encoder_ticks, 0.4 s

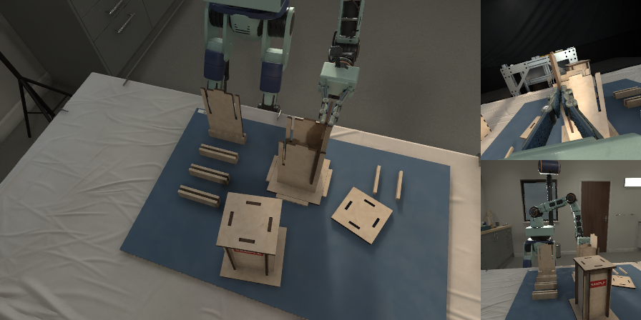R joints -72 69 -5 104 69 -84 -6, 473 404 202, 100 3 1, 3 -100 0, 5. Torso joints 387. Base. Camera 1000 425 838, -47 -25 -85, -35 93 -8
1230,2831,1995,3228,2834,1094,1985,5,387,0,0,2048

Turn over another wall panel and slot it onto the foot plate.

1231,2850,1995,3214,2835,1091,1990,0,387,0,0,2048
